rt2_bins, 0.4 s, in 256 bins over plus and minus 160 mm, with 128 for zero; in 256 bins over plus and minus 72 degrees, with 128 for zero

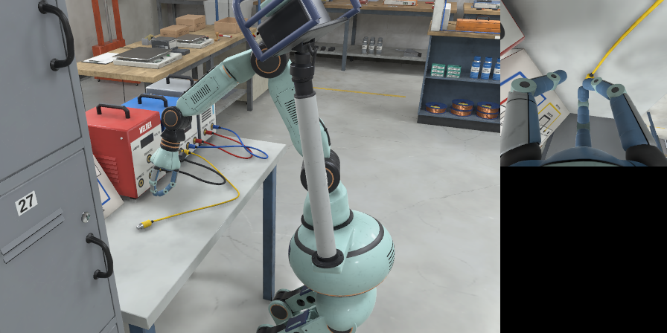R 455 153 955, 21 28 -94, -80 60 0, 19, tips 0 -37 146, 7 3 146, -7 3 146. Base. Camera -307 1263 1696, 33 -83 -45, -93 -36 -1

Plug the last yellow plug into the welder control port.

0 122 173 106 128 130 142 225 128 128 128 128 128 128 128 128 128 128 128 128
